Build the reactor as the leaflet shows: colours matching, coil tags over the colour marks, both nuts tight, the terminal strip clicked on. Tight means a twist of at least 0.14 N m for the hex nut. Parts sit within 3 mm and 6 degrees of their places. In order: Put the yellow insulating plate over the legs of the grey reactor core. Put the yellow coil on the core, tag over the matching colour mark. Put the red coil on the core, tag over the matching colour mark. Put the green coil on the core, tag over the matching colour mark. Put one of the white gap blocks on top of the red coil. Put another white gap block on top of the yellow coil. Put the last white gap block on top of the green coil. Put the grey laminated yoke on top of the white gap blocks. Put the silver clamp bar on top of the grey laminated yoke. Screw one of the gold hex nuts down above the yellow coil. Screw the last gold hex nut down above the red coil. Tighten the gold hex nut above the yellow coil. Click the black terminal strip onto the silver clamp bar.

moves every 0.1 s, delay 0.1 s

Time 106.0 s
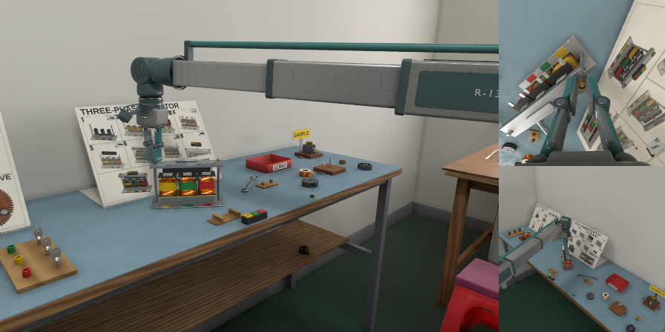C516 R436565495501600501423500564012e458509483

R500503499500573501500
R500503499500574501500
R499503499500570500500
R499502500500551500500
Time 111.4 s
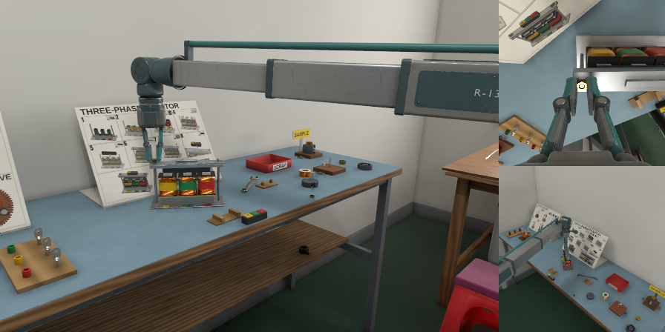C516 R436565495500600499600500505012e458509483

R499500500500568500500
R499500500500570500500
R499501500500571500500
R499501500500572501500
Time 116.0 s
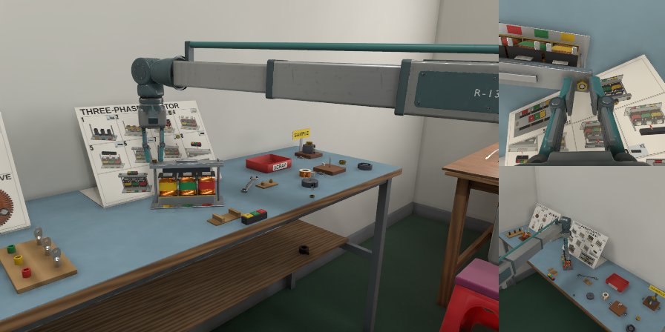C516 R436565495499600501414500449020e458509483

R499500500500429500500
R499500500500428500500
R499500500501428500500
R500501500501428500500
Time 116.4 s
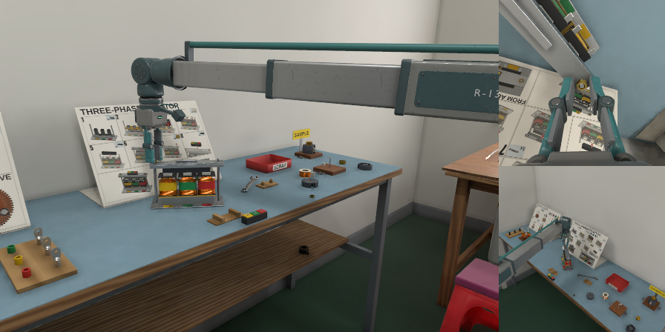C516 R436565495499600500477500403020e458509483

R500501500501428500500
R501500500500428499500
R500500500500428499500
R500500500500429499500
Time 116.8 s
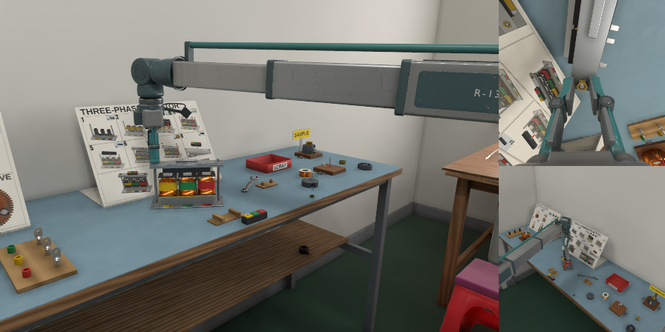C516 R436565495499600500554500416020e458509483

R500500500500429500500
R500500500500428500500
R500500500500428500500
R500500500500432500500
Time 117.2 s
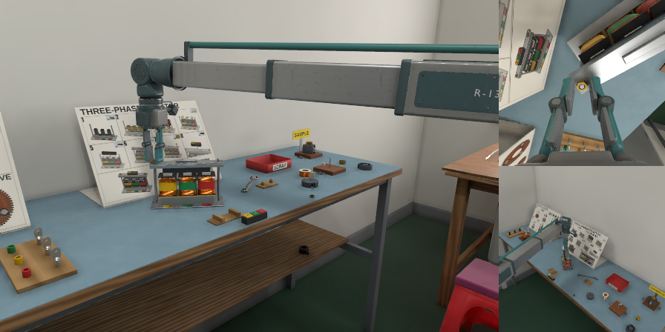C516 R436565495500600499598500481020e458509483

R500500500500451500500
R500500500500472500500
hold
hold
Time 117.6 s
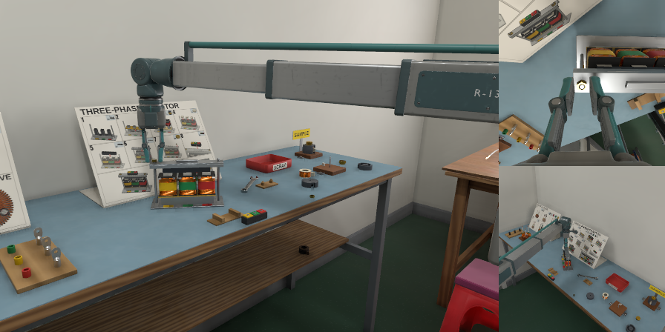C516 R436565495500600499597500524020e458509483

hold
R500500500500500500480
hold
hold
hold
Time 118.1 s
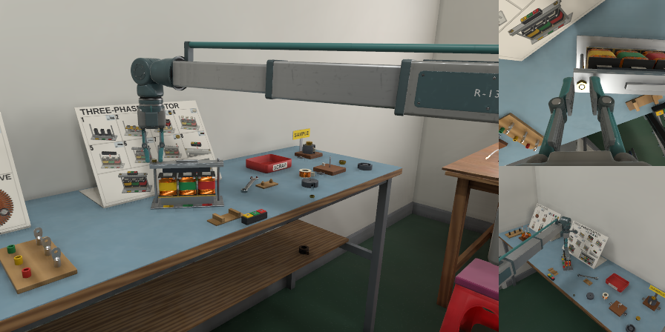C516 R436565495500600499597500524014e458509483

hold
hold
hold
hold
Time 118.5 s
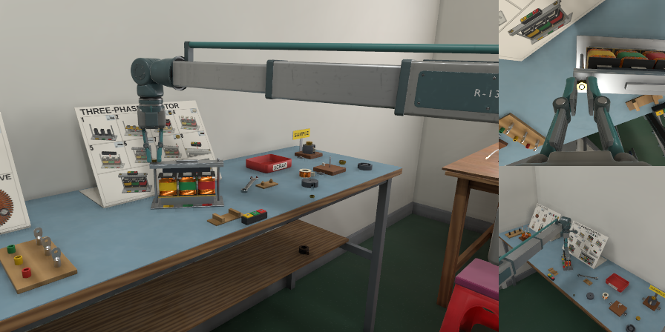C516 R436565495500600499597500524012e458509483

R500500500500522500500
R499500500500545500500
R500500500500562500500
R500500500500569500500
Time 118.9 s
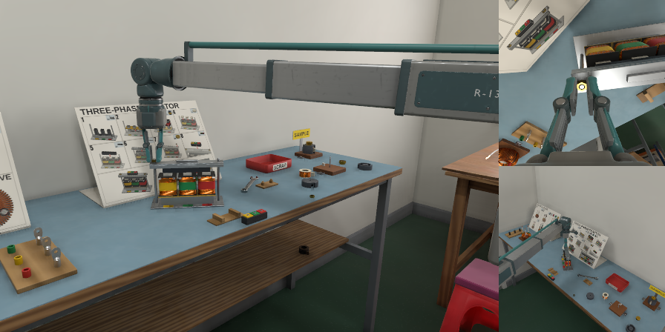C516 R436565495500600499599500487012e458509483

R499500500500571500500
R499500500500572500500
R499500500500572500500
R499500500500571500500
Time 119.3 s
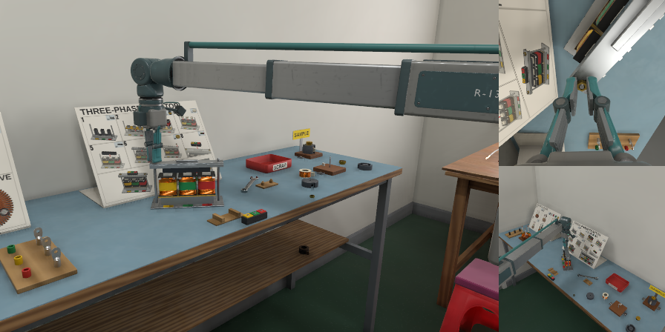C516 R436565495500600499560500420012e458509483

R499500500500571501500
R499500500501572501500
R499500500501572501500
R499500500500572500500
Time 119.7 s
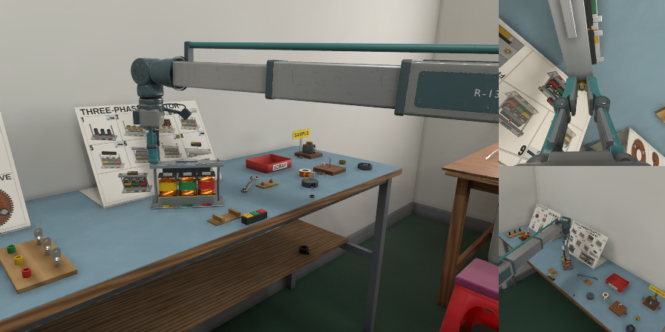C516 R436565495499600500484500401012e458509483

R499500500500572500500
R499500501500572500500
R499500501500572501500
R500500501500572501500
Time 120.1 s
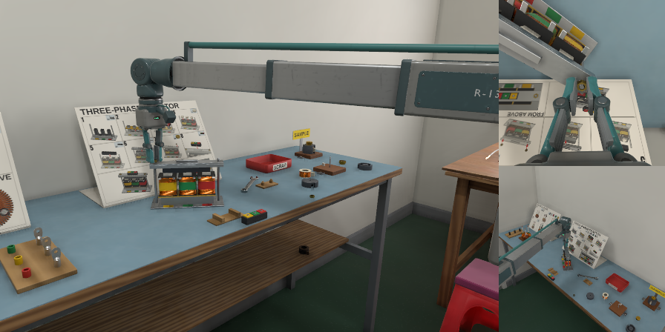C516 R436565495500600501417500444012e458509483

R500500501500572501500
R500500500500571500500
R500500501500571500500
R500500501501572500500
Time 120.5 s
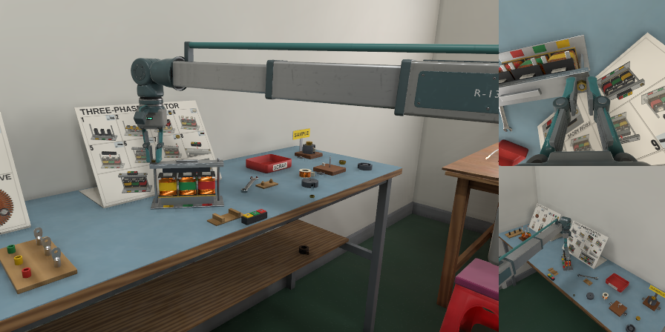C516 R436566495500600501402500520012e458509483

R500500501501572500500
R500500501501572500500
R500500501500572500500
R500499501500572500500
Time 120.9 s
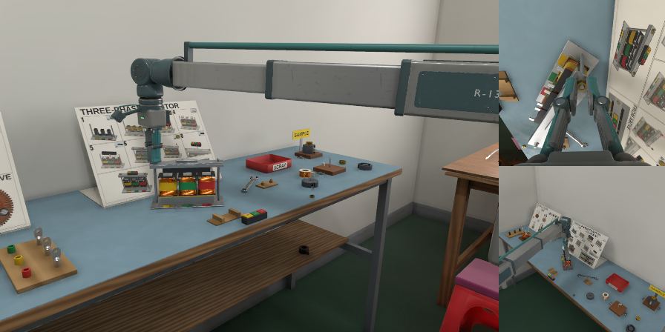C516 R436566495501600501447500585012e458509483

R501500500500572500500
R501500500501568500500
R501500500501549500500
R501500500501528500514
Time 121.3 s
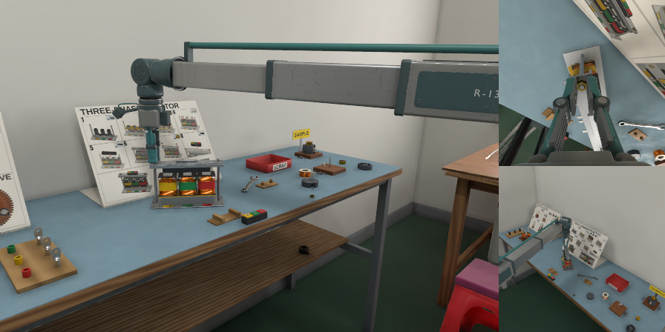C516 R436566495501600500518500598012e458509483

R501500500500511500508
hold
hold
hold
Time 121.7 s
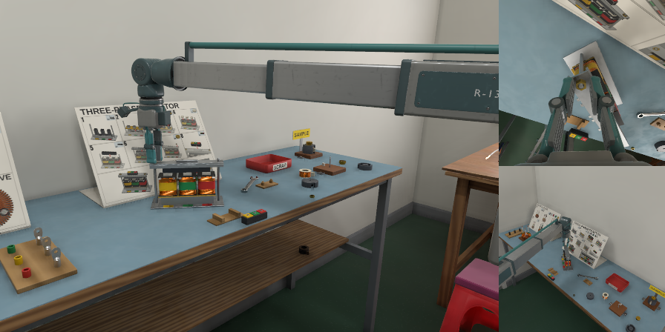C516 R436566495501600500528500596020e458509483

hold
R499500500500478500500
R499500500500455500500
R499500500500438500500
R500500500500431500500
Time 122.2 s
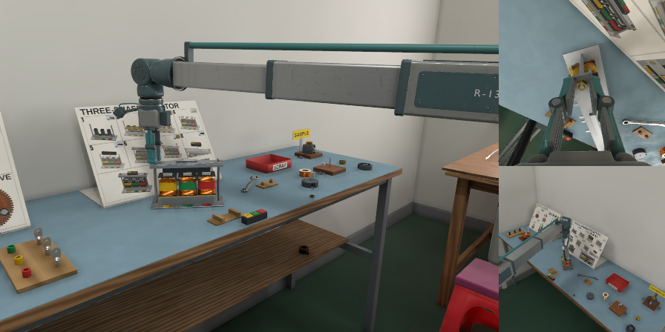C516 R436566495501600500490500600020e458509483

R500500500500429500500
R500500500500428500500
R500500500500428500500
R500500500500429500500
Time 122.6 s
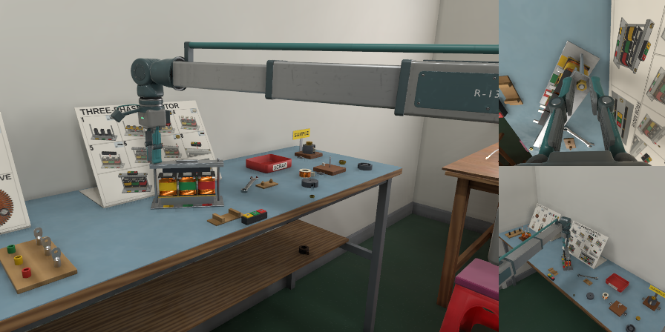C516 R436566495500600501422500562020e458509483

R500499500500429500500
R500499500500428500500
R499499500500428500500
R499500500500428500500
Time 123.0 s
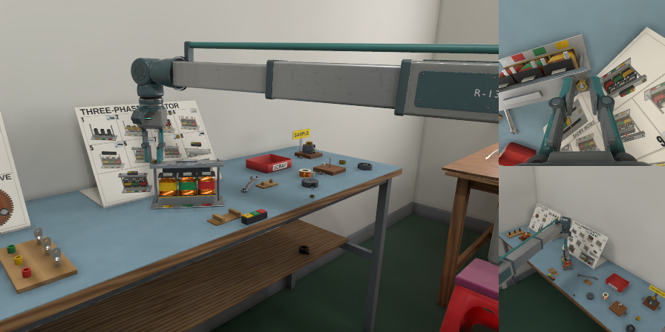C516 R436565495500600501401500487020e458509483

R499500500500428500500
R499500500500428500500
R499500499500428500500
R500500499500429500500
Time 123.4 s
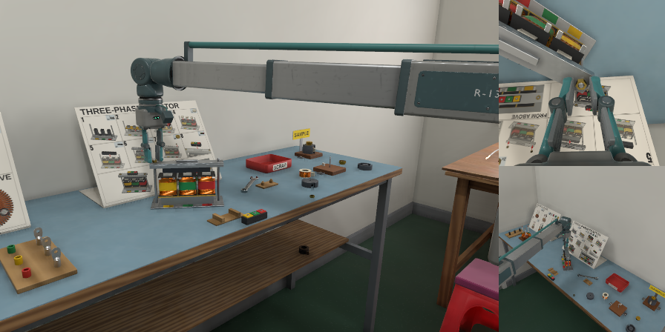C516 R436565495499600500441500419020e458509483

R500500499500429500500
R500500500501428500500
R500500500501428500500
R500500500501428500500
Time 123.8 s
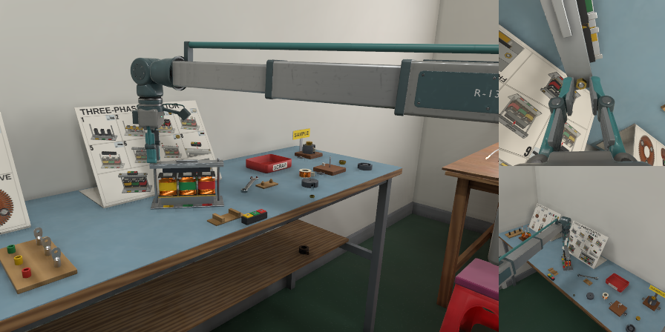C516 R436565495499600500517500401020e458509483

R500500500500428499500
R500500500500428499500
R499500500500428499500
R499500500500429500500
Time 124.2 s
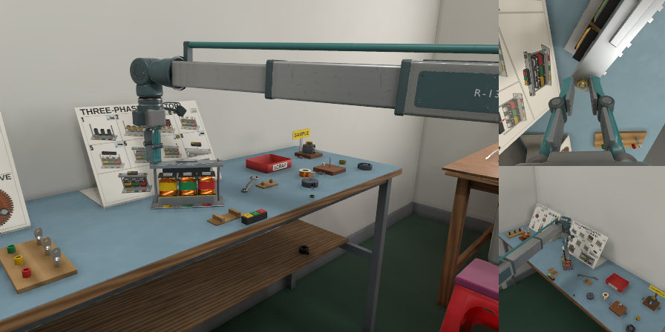C516 R435565495500600499583500444020e457509483

R499500500500429500500
R500500500500432500500
R500500500500450500500
hold
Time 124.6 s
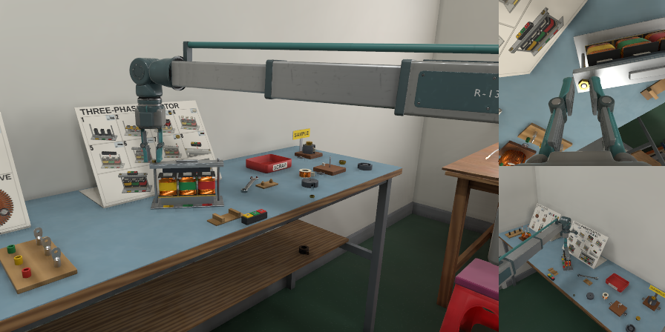C516 R435565495500600499599500515020e457509483

hold
hold
hold
R500500499500500500480
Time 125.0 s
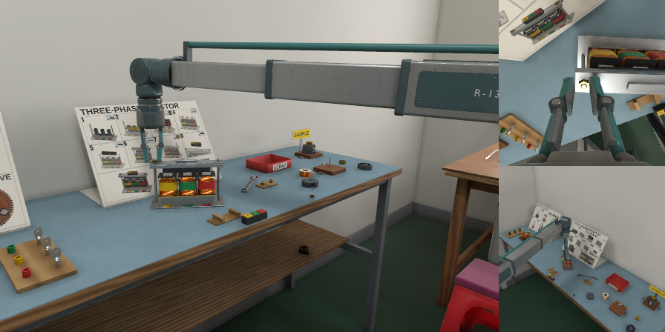C516 R435565495500600499597500524020e457509483

hold
hold
R500500500
hold
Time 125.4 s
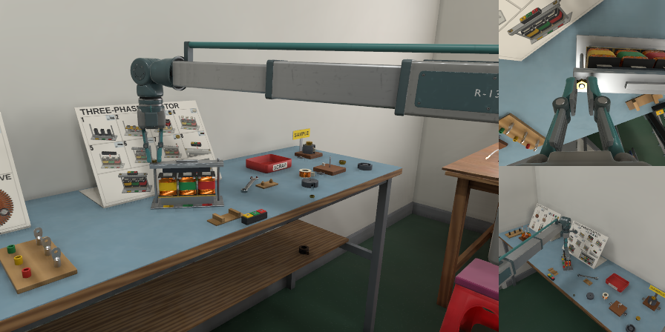C516 R436565495501600500597499524013e458509483

hold
hold
hold
R497500500500522501500
R497500500500544501500
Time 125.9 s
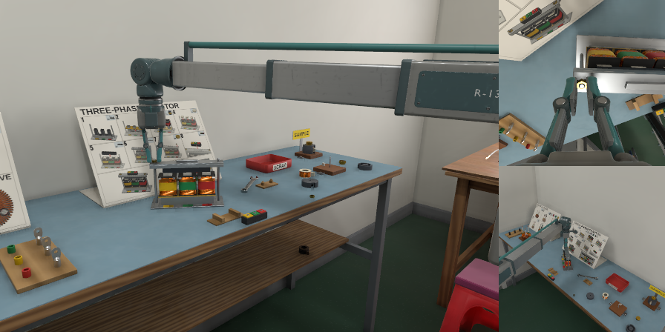C516 R436565495501600500597499523012e458509483

R497499500500562501500
R497499500500569501500
R497499501500572501500
R498499501500572501500
